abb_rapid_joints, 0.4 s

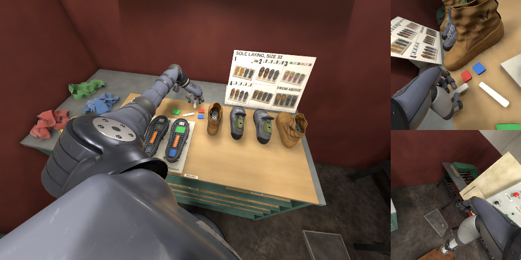R joints 70 91 -45 127 73 -91 57, 422 -421 364, 0 0 -100, 91 -42 0, 96, tips 15 -12 123, 21 106 124, 4 106 125, -13 107 122, -28 104 102. L joints 38 44 -9 44 76 -78 -80, 563 507 36, 0 0 -100, -65 76 0, 2, tips 18 -33 106, 19 -58 108, 6 -43 66, -10 -41 58, -22 -41 53. Torso joints 799. Base. Head 45 53. Camera 102 52 642, 42 42 -80, 70 -71 0
T_ROB_R: MoveAbsJ [69.5,91.3,-44.7,126.7,73.1,-90.6,57.5], vmax, fine, tool0;
T_ROB_R: g_MoveTo 96.0;
T_ROB_R: Set_thumb [15.0,-12.0,123.1];
T_ROB_R: Set_index [21.1,105.7,124.2];
T_ROB_R: Set_middle [4.0,106.2,125.3];
T_ROB_R: Set_ring [-12.5,106.7,121.6];
T_ROB_R: Set_little [-28.1,104.4,102.2];
T_ROB_L: MoveAbsJ [37.8,44.1,-8.9,43.5,76.2,-78.3,-79.6], vmax, fine, tool0;
T_ROB_L: g_MoveTo 2.2;
T_ROB_L: Set_thumb [18.0,-33.4,106.5];
T_ROB_L: Set_index [18.8,-57.7,107.8];
T_ROB_L: Set_middle [6.4,-43.5,66.0];
T_ROB_L: Set_ring [-10.0,-41.2,58.5];
T_ROB_L: Set_little [-21.7,-40.9,53.1];
Set_torso [799.4];
Set_base [0.0,0.0,0.0];
Set_head [44.7,53.4];

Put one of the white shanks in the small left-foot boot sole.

T_ROB_R: Set_thumb [14.9,-11.9,123.1];
T_ROB_L: MoveAbsJ [37.5,44.6,-8.7,45.1,76.3,-79.1,-78.3], vmax, fine, tool0;
T_ROB_L: g_MoveTo 0.0;
T_ROB_L: Set_thumb [18.5,-36.8,104.4];
T_ROB_L: Set_index [19.5,-53.4,105.7];
T_ROB_L: Set_middle [6.4,-44.5,64.0];
T_ROB_L: Set_ring [-10.0,-41.5,57.9];
T_ROB_L: Set_little [-21.4,-41.1,52.9];
